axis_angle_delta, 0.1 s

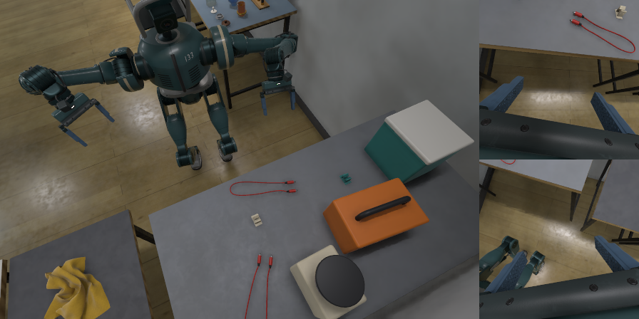R 393 -309 1096, 33 27 -90, 64 -77 0, 110. L 394 365 955, 61 -5 -79, -3 -100 4, 110. Base. Camera 1003 76 1745, -48 7 -88, 27 96 -6

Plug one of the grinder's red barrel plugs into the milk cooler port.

right position: 0.0 0.0 0.0
left position: 0.0 0.8 0.0; rotation: 0.89 -0.14 0.43 2.3
